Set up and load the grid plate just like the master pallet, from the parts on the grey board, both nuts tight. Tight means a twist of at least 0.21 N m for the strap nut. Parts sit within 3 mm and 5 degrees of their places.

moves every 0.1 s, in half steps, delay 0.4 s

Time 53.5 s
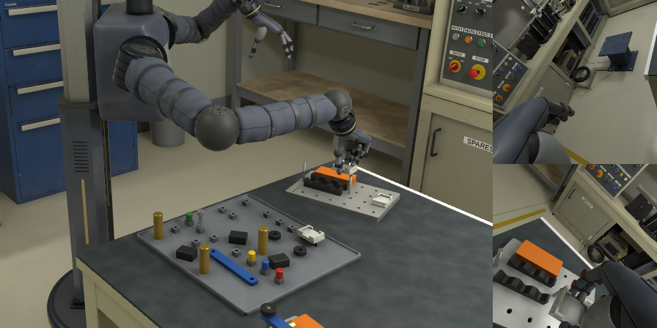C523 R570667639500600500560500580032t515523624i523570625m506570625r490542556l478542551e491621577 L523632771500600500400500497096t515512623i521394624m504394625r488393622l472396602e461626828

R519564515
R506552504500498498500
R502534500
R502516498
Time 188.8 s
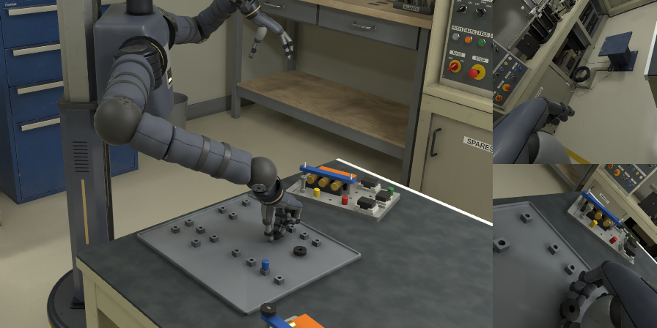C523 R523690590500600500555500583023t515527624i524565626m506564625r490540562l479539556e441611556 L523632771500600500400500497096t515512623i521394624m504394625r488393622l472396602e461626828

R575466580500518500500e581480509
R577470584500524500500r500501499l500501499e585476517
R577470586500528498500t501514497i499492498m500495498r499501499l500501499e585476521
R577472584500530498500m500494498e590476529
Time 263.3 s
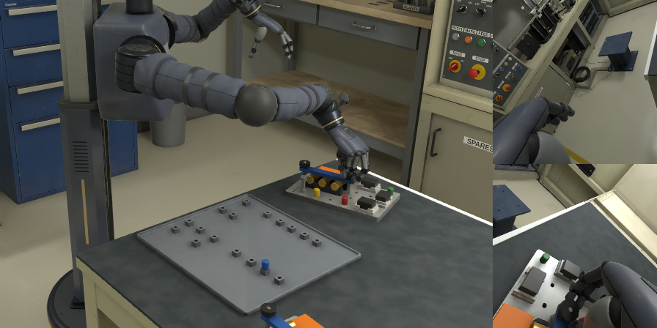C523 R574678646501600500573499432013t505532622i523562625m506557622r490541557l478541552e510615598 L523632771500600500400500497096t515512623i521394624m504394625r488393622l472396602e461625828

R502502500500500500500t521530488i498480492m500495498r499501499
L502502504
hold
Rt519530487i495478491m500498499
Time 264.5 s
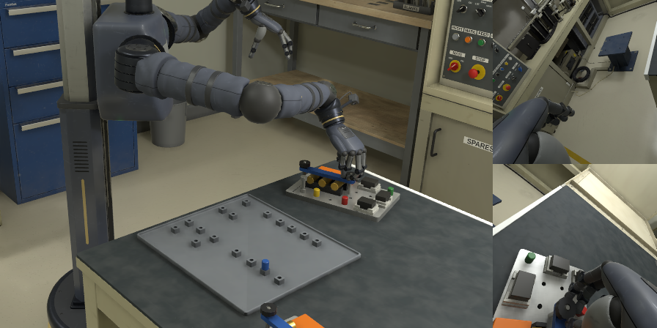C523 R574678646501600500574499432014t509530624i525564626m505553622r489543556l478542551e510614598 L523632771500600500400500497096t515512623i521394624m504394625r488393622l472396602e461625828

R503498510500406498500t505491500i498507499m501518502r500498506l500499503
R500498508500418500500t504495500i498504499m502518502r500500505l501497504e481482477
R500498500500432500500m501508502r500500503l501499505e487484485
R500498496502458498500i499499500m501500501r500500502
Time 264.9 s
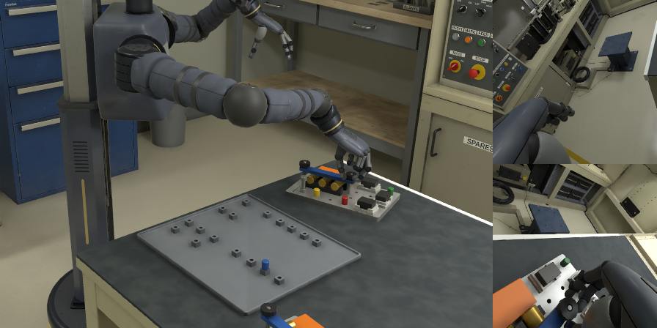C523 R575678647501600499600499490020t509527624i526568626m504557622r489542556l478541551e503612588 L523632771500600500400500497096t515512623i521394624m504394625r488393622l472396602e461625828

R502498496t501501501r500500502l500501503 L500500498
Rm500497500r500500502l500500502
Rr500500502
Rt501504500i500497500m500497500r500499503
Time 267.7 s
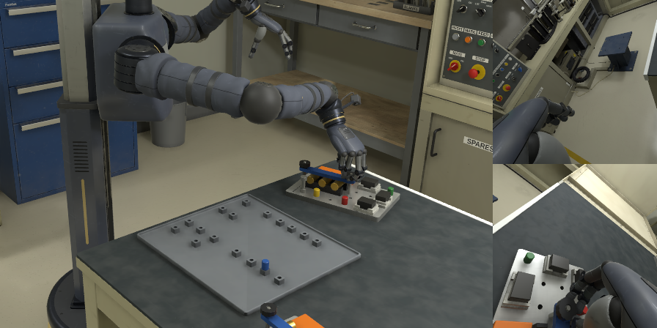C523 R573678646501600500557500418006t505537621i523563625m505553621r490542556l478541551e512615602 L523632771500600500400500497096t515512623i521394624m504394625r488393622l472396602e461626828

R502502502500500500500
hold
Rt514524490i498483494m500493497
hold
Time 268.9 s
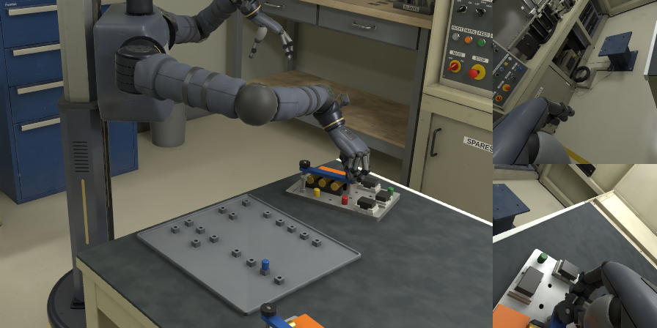C523 R575678646501600499585499447001t506546618i523562624m506562624r490541560l478541554e509613596 L523632771500600500400500497096t515512623i521394624m504394625r488393622l472396602e461626828

R498500494502426500500t502506500r500500501
R500498496502444498500 L500500498
R502498498500474498500t499504500
hold
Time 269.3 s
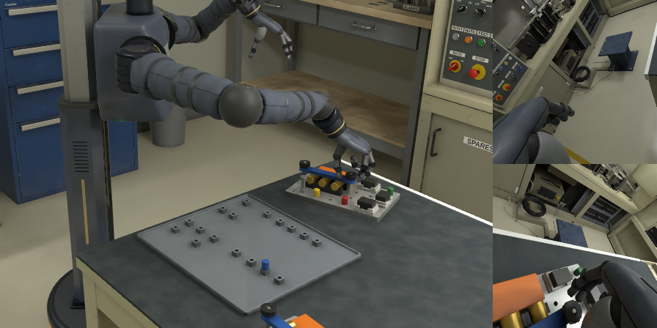C523 R575678648501600499598499518044t515513624i523573626m506573626r490540565l478539559e501611585 L523632771500600500400500497096t515512623i521394624m504394625r488393622l472396602e461626828

hold
R500500500
Rt500504500i500494499m500495500
hold
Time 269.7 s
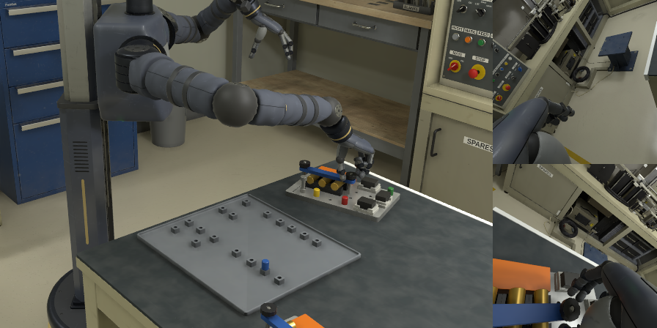C523 R575678648502600500588499548037t515521624i523573626m506572625r490540566l478539560e498609581 L523632771500600500400500497096t515512623i521394624m504394625r488393622l472396602e461626828

Rt500504500i500494500m500495500
Rt500504500i500496500m500495500
Rt500504500i500496500m500495500
Rt500499500i500501500m500495500
R500500502t500506499i500497499m500498499
Rt501518495i499491497m500493496r500500498l501500498
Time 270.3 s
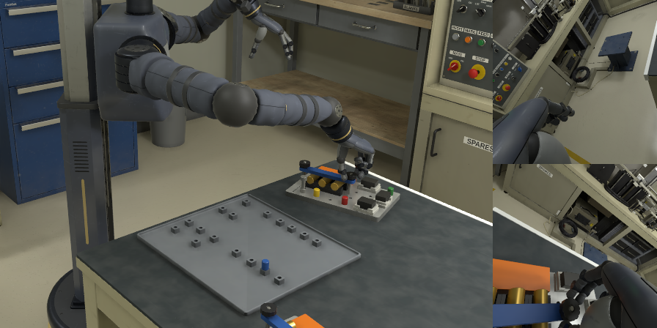C523 R575678648502600500588499548028t515524624i524567625m506567625r490540566l478539560e498609581 L523632771500600500400500497096t515512623i521394624m504394625r488393622l472396602e461626828

Rt502523493i499489497m499491496r500500497
Rr500500497l501500497
R498498500502516500500t503522493i498489497r500500497
R498500500502548500500t504523493m500491496r500500497l501500497 L500500502
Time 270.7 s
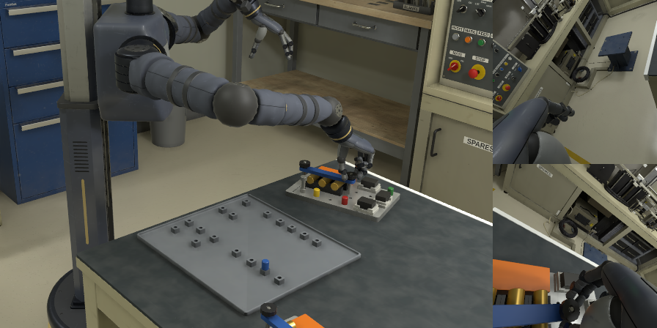C523 R575678648502600500588499548024t515525624i524565625m506564625r490540566l478539560e498609581 L523632771500600500400500497096t515512623i521394624m504394625r488393622l472396602e461626828

R500500502500572500500t505525491i498487496m500489495r500500497 L498500502
R502500500500586500500t506527491i498486496m500488495r500500497l500500498
R502500500502594500500t507529489i497485495m500486494r500500497l500500498 L500500500
R502500498502596500500l500500498e543506554
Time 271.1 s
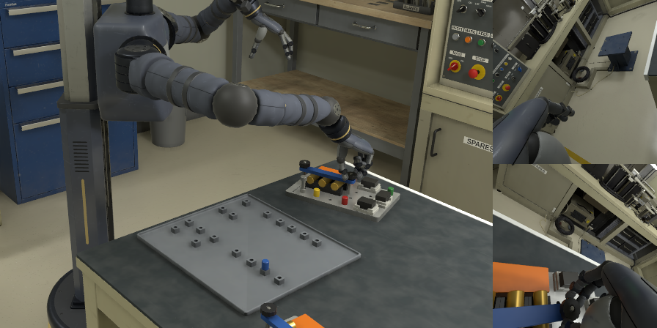C523 R575678648501600500592499538021t514528624i524565625m505563625r490540562l479539557e498609581 L523632771500600500400500497096t515512623i521394624m504394625r488393622l472396602e461626828

R502498498500598500500t513530489r499501498l500501498
R500498498500600502500t518529489
R500498504502592500500e542512574
R505496510500556500500t520529489i497482494m499491497r500502499l500501499
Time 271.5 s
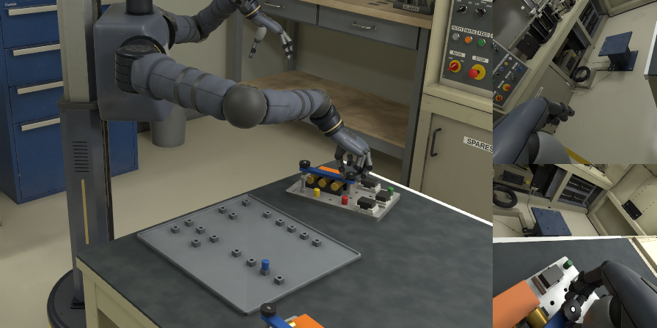C523 R575678648502600501597499474020t506528623i525562625m507564625r491540558l479539553e503612587 L523632771500600500400500497096t515512623i521394624m504394625r488393622l472396602e461626828

Rt513525491i498484495m499492497
hold
hold
R502502502500500500500 B500500500
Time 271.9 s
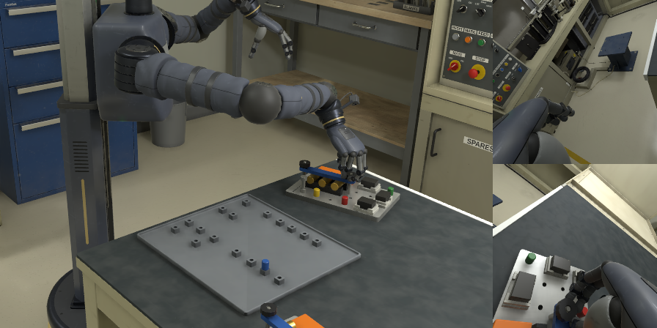C523 R574678646502600500558499419008t505535621i523562625m506554621r490541557l479540552e511615601 L523632771500600500400500498096t515512623i521394624m504394625r488393622l472396602e461626828

Rt513526490i497482494m500493497r500501499l500501500
hold
R504500504
Ri495482494m500493498
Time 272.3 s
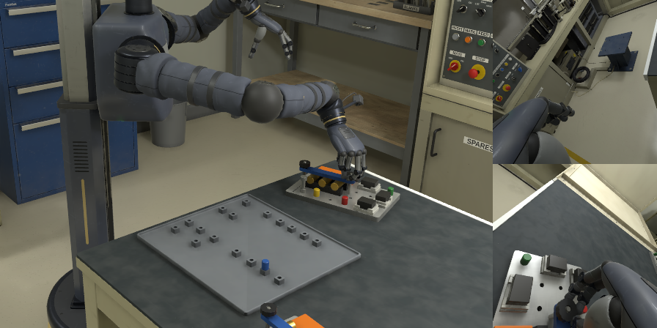C523 R574678646501600500555499416005t504537621i524562625m505552621r490542556l478541551e513615604 L523632771500600500400500497096t515512623i521394624m504394625r488393622l472396602e461626828

hold
Rt513522491i496483494m500491496
Ri497484494
R500498502500500500500t511519491
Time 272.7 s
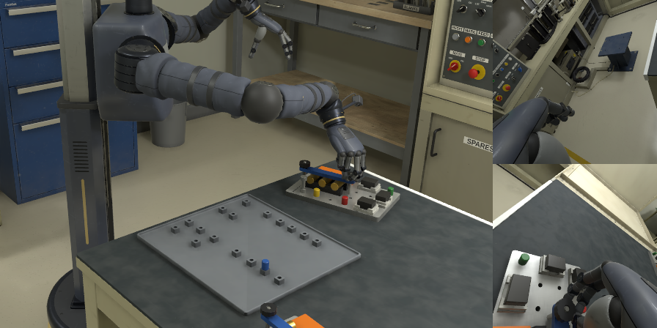C523 R573678645502600499554498416000t505541620i526560625m505551621r490543556l478542551e512615603 L523632771500600500400500497096t515512623i521394624m504394625r488393622l472396602e461626828

R500500502i496484494
hold
Ri497486494m497489495
Rt510517490
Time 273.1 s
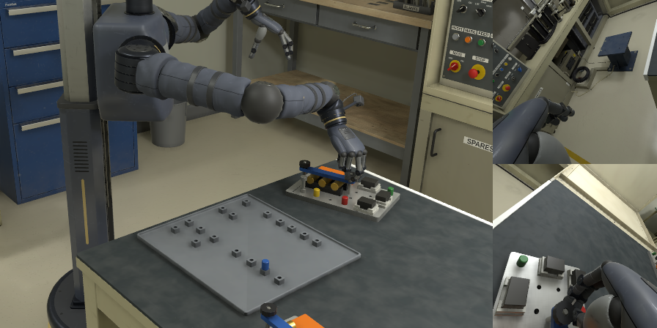C523 R574678644502600499554498416000t508545620i524555625m508554624r490543556l478542551e512615603 L523632771500600500400500498096t515512623i521394624m504394625r488393622l472396602e461626828

R501500512502478502500t509513492i497488495m498491496r499500501
R503498522502438502500t508498499i499499498m500502500r500498503l501498502
R505496526502408500500t505480503i501511500m501516502r500498506l501498506e469484446
R503496524502400500500t504473504i501514500m500517502r500497506l501498507e463486442
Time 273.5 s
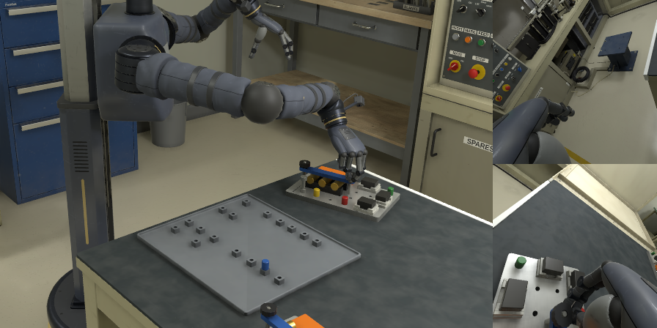C523 R574678644502600499553498416000t508545620i524554625m506554624r490543556l478542551e512615602 L523632771500600500400500497096t515512623i521394624m504394625r488393622l472396602e461626828

R499498520500400502500t505472505i501514500m500516502r500499507e459486442
R497502518500400502500t507475505i499509500l500499503 L500502506
R498502506500406498500t510484503m500503500r500500502 L500500502
R500500496500416498500t504500501r500500501l500500501e472482468
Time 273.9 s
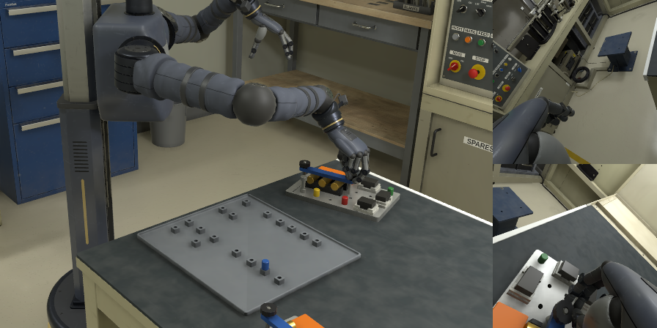C523 R575678645502600500586498450007t507541618i524561625m506564625r490541560l479540555e508613595 L523632770500600500400500498096t515512623i521394624m504394625r488393622l472396602e461626828

R498500496500424500500t501506500m500499499
R500496498500450498500
R502498498502480498500t499504500i500499500
Rm501499500 L500500500
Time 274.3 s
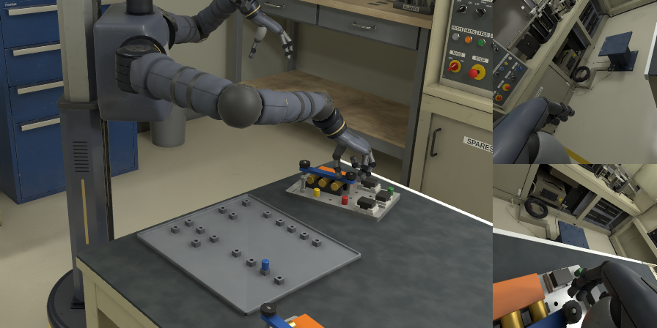C523 R575678648501600500598499520046t516513624i523573625m506575626r490540566l479539559e500611584 L523632771500600500400500497096t515512623i521394624m504394625r488393622l472396602e461626828

hold
R500498500m500498500
R500498502t500504500i500496500m500494499
hold
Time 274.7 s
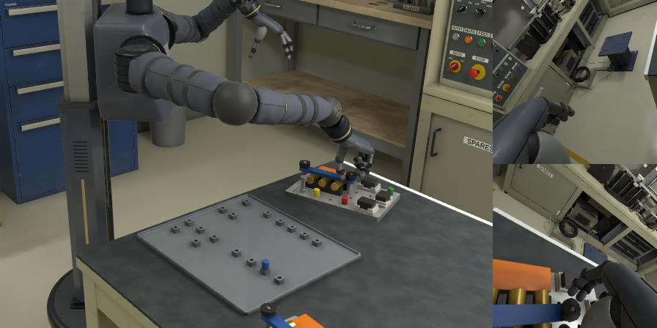C523 R575678648502600500588499548038t516520624i523572625m506574626r490540566l479539560e498609581 L523632771500600500400500497096t515512623i521394624m504394625r488393622l472396602e461626828

Ri500496500m500495500
Rt500503500i500496500m500496500
Ri500496500m500496500
R500500500t499503500i500496500m500495500
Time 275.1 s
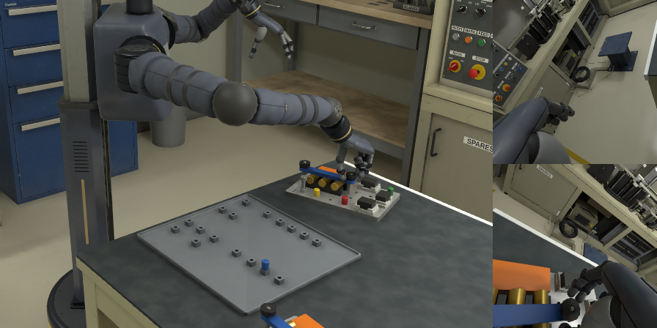C523 R575677648502600500588498548032t515522624i523570625m506569625r490540566l479539560e497609581 L523632771500600500400500497096t515512623i521394624m504394625r488393622l472396602e461626828

Rt500501500i500499500m500499500
Rt501513497i499494498m500494497r500501498l500500498
Rt502524493i499489497m499489495r500500497l501500497
Rt503530489i498486495m499486493r500500497
R498500500500522500500t503528490m499487494r500500497l501501497
R500500500500552500500t504529489i498484495m499485494r500500497
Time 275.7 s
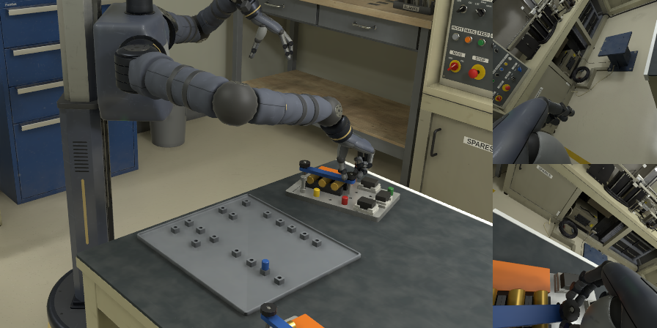C523 R575677648502600501588498548025t515525624i523566626m507565626r490540566l479539560e497609581 L523632771500600500400500497096t515512623i521394624m504394625r488393622l472396602e461626828

R500500500500572500500r500500497l500500498
R500500500500586500500m500486494r500500497l500500498
R502500500502594500500
R502500500502596500500t510528490r500501497l500501498e545508557
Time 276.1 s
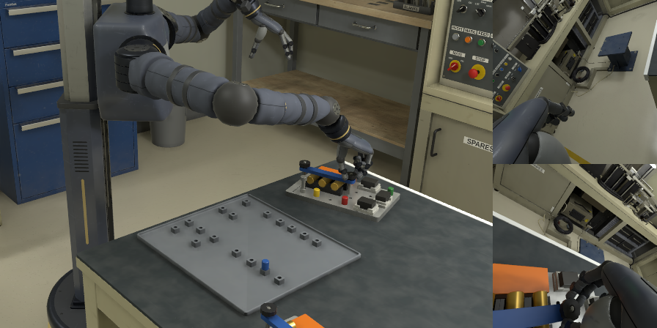C523 R575678648501600500593499536021t513528623i524565625m506563625r490540562l479540556e498609581 L523632771500600500400500498096t515512623i521394624m504394625r488393622l472396602e461626828

R502500498500598500500
R502500498500598502500t512529489l500501498
R500500498500590502500t513530489r499501499e538512568
R498500498500554500500
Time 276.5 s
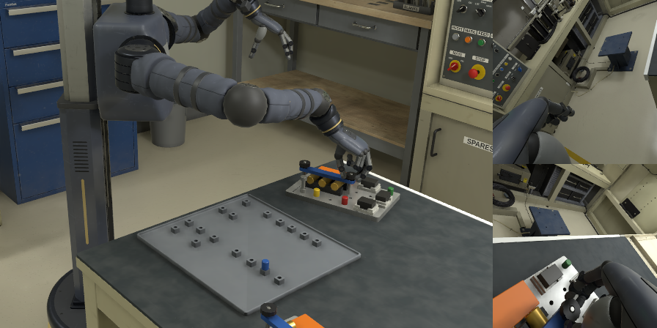C523 R575678648502600501593499463020t510528623i525563625m506563625r490540558l479540553e505612591 L523632771500600500400500497096t515512623i521394624m504394625r488393622l472396602e461626828

R502500502500518500500t516530488m499489495r500501499l500501499
Ri496485494r500502499
Rt518529488
R500500500
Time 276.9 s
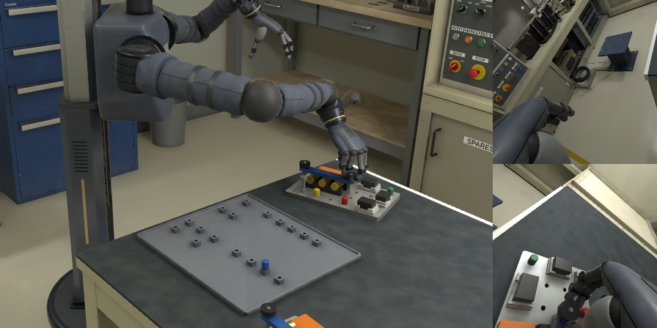C523 R574678647502600500558499419018t508529623i525562625m506561624r490541557l478541551e512614602 L523632771500600500400500497096t515512623i521394624m504394625r488393622l472396602e461626828

hold
Rt519529489i496482494
Ri497481493m501495498
Rm501497500
Rt512525491i498483493m500498499
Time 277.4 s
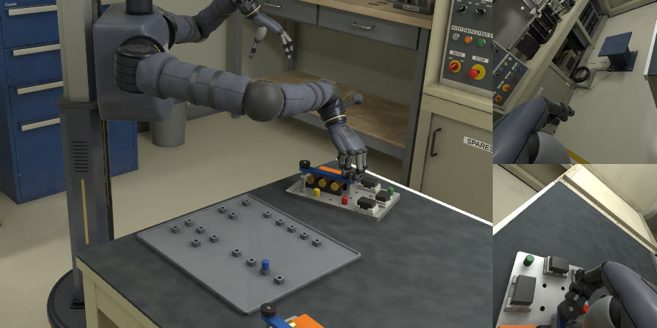C523 R574678647502600500555499417018t509530623i524564625m505561624r490543556l478542551e513615604 L523632771500600500400500498096t515512623i521394624m504394625r488393622l472396602e461626828

Rt507512497i499492498m500499499
Rt500499500i500501500m499500499
Rt500499500i500502500m500501500
Rt501498500i500503500m500503500
Rt502497500i500504500m500504500
Rt504493500i500506500m500511501r500499502l500499501
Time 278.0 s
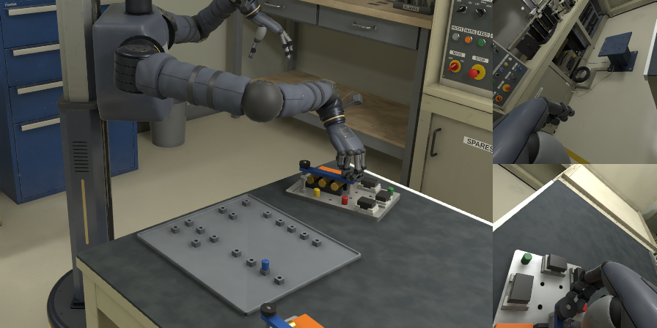C523 R573678647501600500555499416016t512529623i523565625m506556622r490543556l478542551e513615604 L523632771500600500400500498096t515512623i521394624m504394625r488393622l472396602e461626828

Rt505494501i500504500m501514502r500498506l501498505
Rt504495501m501512502r500499504l500498504
Rt501499501m501505502r500497504l501498504
R500500498t501501500m500500501r500498504l501498503
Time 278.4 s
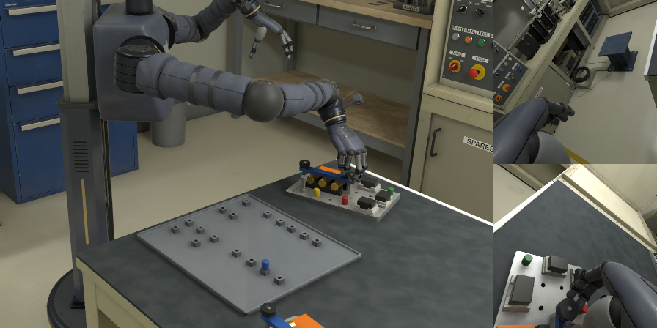C523 R574678647502600500555499416023t510526623i523568625m505559622r490543556l478542551e513615604 L523632771500600500400500497096t515512623i521394624m504394625r488393622l472396602e461626828

Rl501499503
Rm500499500
Rt500501500r500500502l500500501
R500500502l500500501
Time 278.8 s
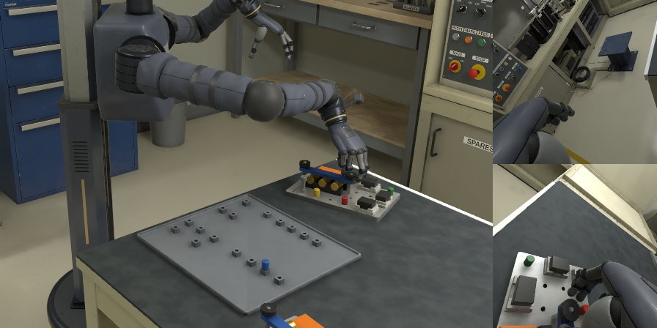C523 R574678648502600500555499417038t515520624i523572625m506574625r490540562l478539556e513614604 L523632771500600500400500497096t515512623i521394624m504394625r488393622l472396602e461626828

Rr500501501
Rr500501501l500501501
R500500500500498500500
R500500500500474500500
R502500500498438500500t499500500
R502498500498418500500e464486438
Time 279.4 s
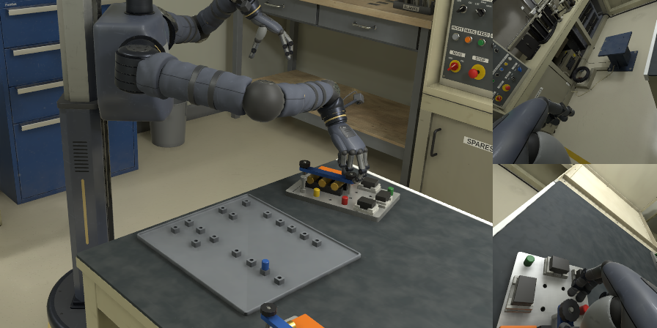C523 R574678647502600500555499417036t515521624i523572625m506572625r490540565l479538559e513614604 L523632771500600500400500497096t515512623i521394624m504394625r488393622l472396602e461626828

R500500500500414500500
R500500500500414500500e456488438
R500500500500414498500
R500500500500440498500
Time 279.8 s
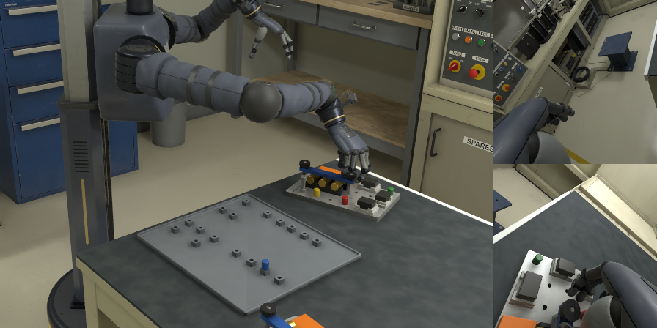C523 R575677648501600500573499431036t515522624i523572625m506572625r490540566l478539559e510614599 L523632771500600500400500498096t515512623i521394624m504394625r488393622l472396602e461626828

R498500500500476500500
hold
hold
Rt500501500i500498500m500498500
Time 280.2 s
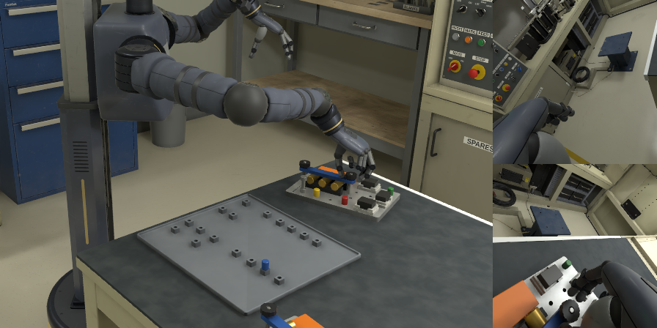C523 R575677648501600500600499490036t515522624i523572625m506572625r490540566l478539559e502611587 L523632771500600500400500497096t515512623i521394624m504394625r488393622l472396602e461626828

Rt500504500i500495500m500495500
Rm500495500
Rt500504500i500495500m500495500
Rt500504500i500495500m500495500
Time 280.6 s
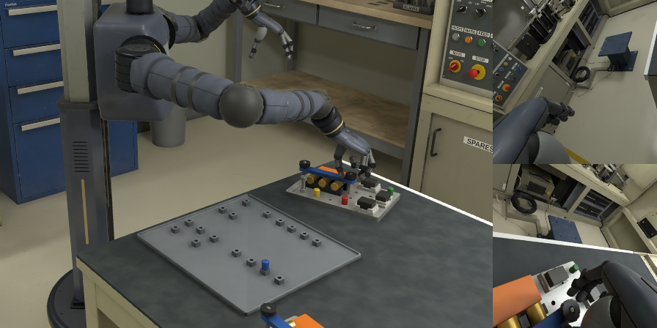C523 R575677648501600500600499501036t515522624i523572625m506572625r490540566l478539559e501611585 L523632771500600500400500497096t515512623i521394624m504394625r488393622l472396602e461626828

Rt500499500i500495500m500495500
Ri500499500m500495500
Rt501509498i500495498m500497498r500500499
Rt502523494i499490497m500492496r500500497l501500498
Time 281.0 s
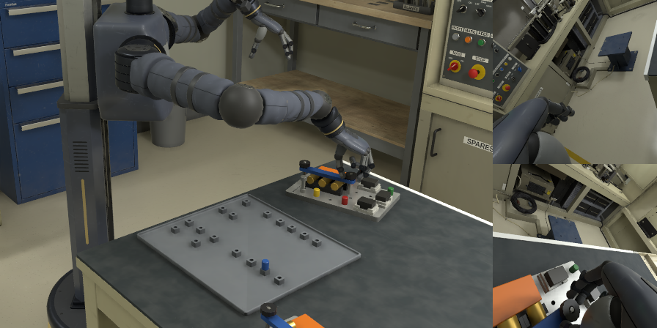C523 R575677648501600500600499501027t515525624i523567625m506567625r490540566l478539559e501611585 L523632771500600500400500497096t515512623i521394624m504394625r488393622l472396602e461626828

Rt503532488i498484494m499486493
Rt504532488i497484494r500500497l501500497
R502500500500508500500i497483494m499485493r500500497
R502498498500520500500r500500497l501500498
R502498498500526500500r500500497l500500498
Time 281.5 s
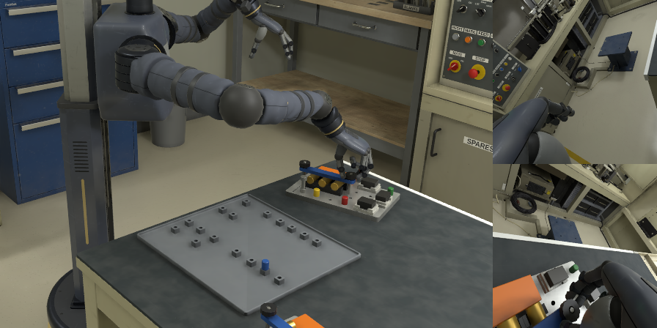C523 R575677648501600500600499501022t515526624i524564625m506563625r490540565l479539559e501611585 L523632771500600500400500497096t515512623i521394624m504394625r488393622l472396602e461626828

R502500498500528498500r500500497l500500498
R500500498500528498500e513496515
R500500500502526500500t508532488r500501498l500501498
R502500500500528500500
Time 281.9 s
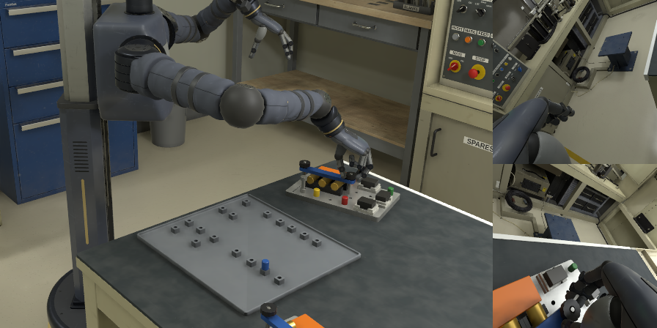C523 R575677648501600500600499494021t513527624i524564625m505563625r490540561l479539556e501612586 L523632771500600500400500497096t515512623i521394624m504394625r488393622l472396602e461626828

R502500500500528500500
R500500500500528500500t511531488m501487494r499501498l500501499
R500498500500528500500 L500500500
R500500500500528500500t514531488r500501499l500501499
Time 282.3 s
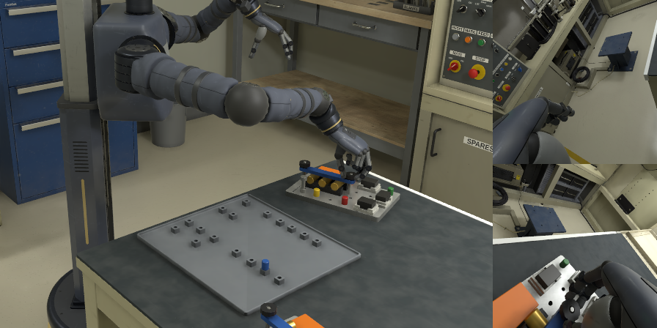C523 R575677648502600501596498474019t510528624i524563625m505562624r490540558l479540553e504612589 L523632771500600500400500497096t515512623i521394624m504394625r488393622l472396602e461626828

R500500500500528500500
R500498502500528502500t516531488i496484494r500502499
R500500502500526502500t518531488e513498521
R502498504502524500500
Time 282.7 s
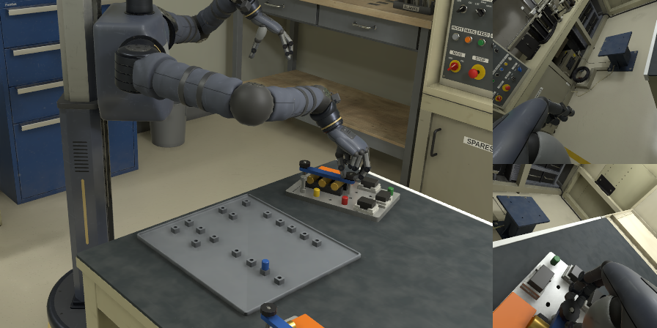C523 R575677648502600500589498454019t508528623i525562625m506562624r490542556l478541552e507613593 L523632771500600500400500497096t515512623i521394624m504394625r488393622l472396602e461626828

R502498506502524500500t517531487m499491496
R504498508500526500500
R504498508500524500500t519531487i498482493m499493497
R504498508502522498500
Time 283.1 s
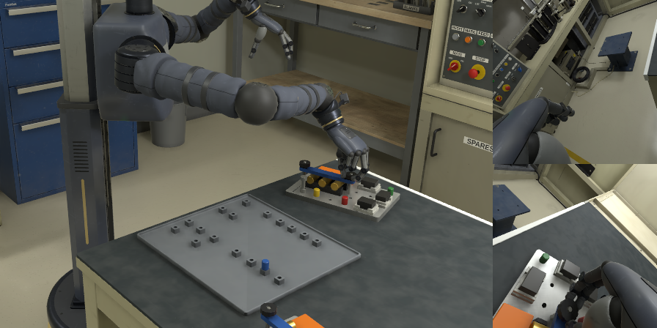C523 R574678647501600500576499435016t508529623i523563625m507558623r490543556l478542551e510613598 L523632770500600500400500498096t515512623i521394624m504394625r488393622l472396602e461626828

R509498510502522498500i498481493m500497499
R511498509502516500500
Rt510530489i497482494m500492497
hold
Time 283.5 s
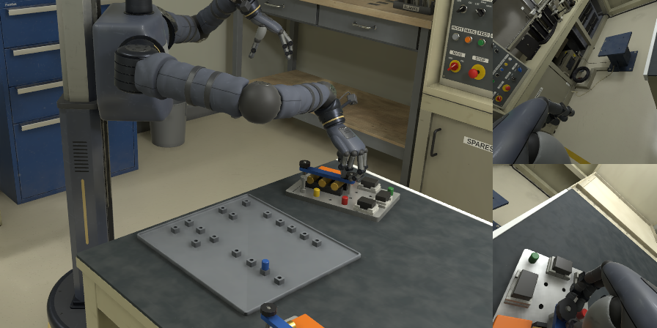C523 R574678646501600500564499423013t508531622i523563625m506555622r490543556l478542551e511614601 L523632771500600500400500498096t515512623i521394624m504394625r488393622l472396602e461626828

hold
R511498513500490498500t514524490i496483494
R509498518500474498500t513518493i496487495m500497498r500499501l500500501e495488490
R509498518502450500500t510502500i498498499m500508502r500498504l501499504e486486473
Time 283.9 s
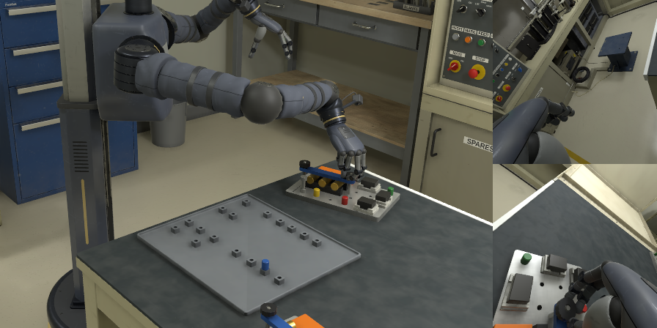C523 R573678646501600500555500417010t507533622i525563625m506554622r490543556l478542551e512615603 L523632771500600500400500498096t515512623i521394624m504394625r488393622l472396602e461626828

R509498518502426500500t508486504i500508500m500514503r500499506l501498507e473486451
R509498518500412500500t506483504i500509500m500515503r500498508l500499504e467490446
R505498514500408500500t510485503i500509500m500516502e461488442
R500500504500408500500t513491501i500504500l500500502e457490442
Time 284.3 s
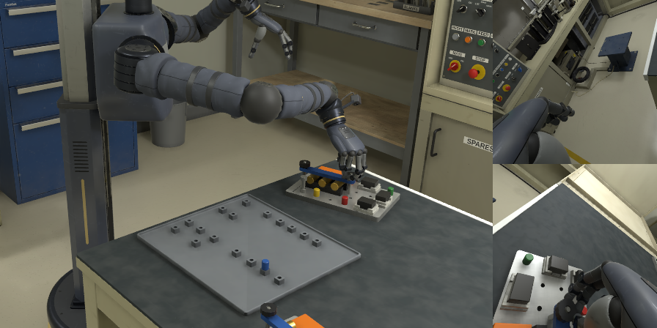C523 R574678646501600499565499424004t503539620i524562625m506553622r490543556l478542552e511614600 L523632770500600500400500498096t515512623i521394624m504394625r488393622l472396602e461625828

R496500496500414498500t511494500i500501500m500504500r500500502
R496500494500448498500t506497500m500499500 L500498496
R498500498500482500500t498502500m500498500
Rt496504500l501499501
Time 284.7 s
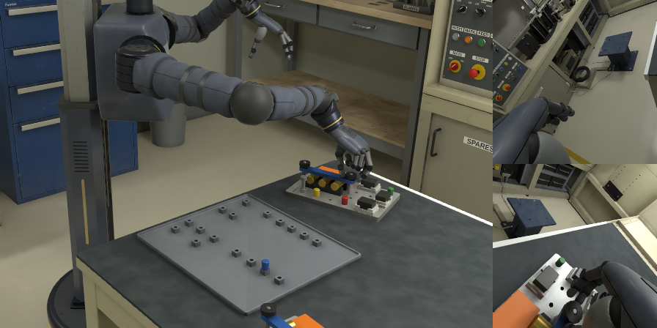C523 R575677649501600500596499471033t510523624i524572626m506570625r490540564l478540557e505612591 L523632771500600500400500497096t515512623i521394624m504394625r488393622l472396602e461626828

Rt496504500
Rt498504500i500495500m500496500
R500500500t499505500m500495500
Rt500505500i500494500m500495500
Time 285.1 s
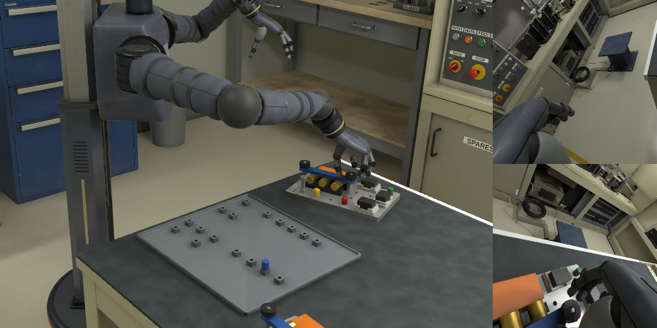C523 R575677648502600500599498511040t519518625i524573625m506573625r490540566l478540559e500611584 L523632771500600500400500497096t515512623i521394624m504394625r488393622l472396602e461626828

Rt500505500i500494500m500495500 L498500502
R500500502t500501500i500494500m500495500 L498500502
Ri500494500m500495500
Rt501508498i499497499m500497499r500500499
